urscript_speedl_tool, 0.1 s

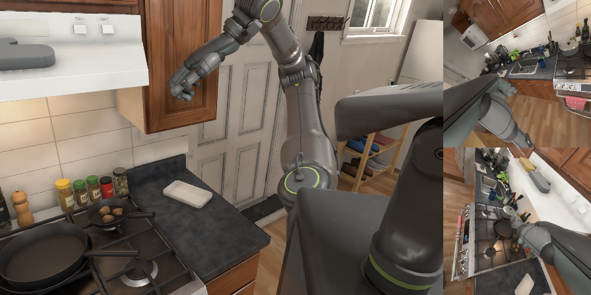R -25 218 673, 5 100 1, -100 5 5, 0, tips 76 114 94, 27 96 125, 6 100 132, -15 94 126, -38 82 109. L -236 180 -124, 0 100 0, 99 0 -13, 114, tips 18 13 147, 25 -124 148, 5 -124 149, -15 -125 145, -33 -123 122. Camera 1700, 3 44 90, 100 -6 0

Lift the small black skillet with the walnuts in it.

speedl(in_tool([0.033, 0.150, 0.161, 0.10, 0.02, -0.40]), a=5) # right
rq_move(255) # right
set_thumb([0.000, 0.000, 0.000]) # right
set_index([0.000, 0.000, 0.000]) # right
set_middle([0.000, 0.000, 0.000]) # right
set_ring([0.000, 0.000, 0.000]) # right
set_little([0.000, 0.000, 0.000]) # right
speedl(in_tool([0.003, -0.004, 0.000, 0.00, 0.00, 0.00]), a=5) # left
rq_move(0) # left
set_thumb([0.000, 0.000, 0.000]) # left
set_index([0.000, 0.000, 0.000]) # left
set_middle([0.000, 0.000, 0.000]) # left
set_ring([0.000, 0.000, 0.000]) # left
set_little([0.000, 0.000, 0.000]) # left
